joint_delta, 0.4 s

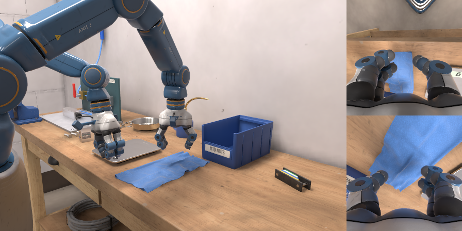R joints 38 39 -4 87 -18 43 -111, 417 -512 85, 0 0 -100, 13 99 0, 58, tips 0 -41 116, 15 39 117, -15 39 117. L joints -31 82 39 74 -51 57 -50, 305 -318 95, -15 -15 -98, 69 69 -21, 30, tips 0 27 116, 15 -26 117, -15 -25 117. Torso joints 283. Camera -481 -541 385, 97 4 -23, 4 -100 0

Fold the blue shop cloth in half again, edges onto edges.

R522471537546457490366501t500499500i500500500m500500500 L500500500499500501500501t500500500i500500500m500500500
